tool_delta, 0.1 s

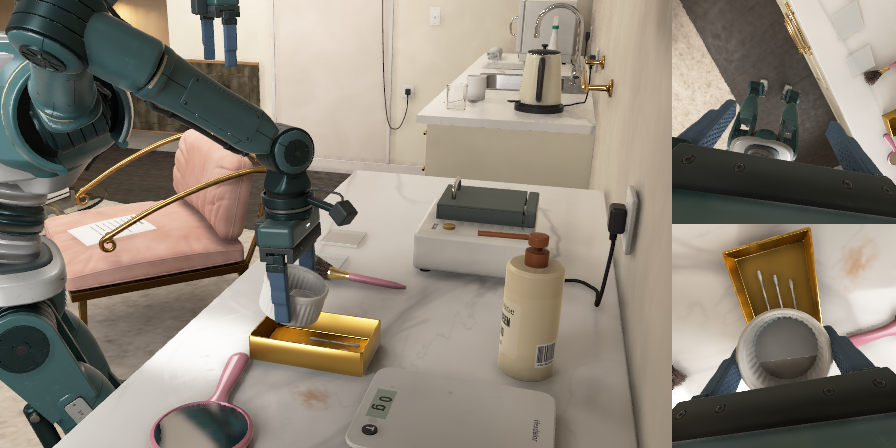R -53 424 897, 6 100 -1, -30 0 -95, 89. L -217 154 1373, 0 100 0, 46 0 -89, 110. Camera 1410, 0 33 94, 100 0 0

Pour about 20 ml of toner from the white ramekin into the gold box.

R499500499500488500490 L500500500
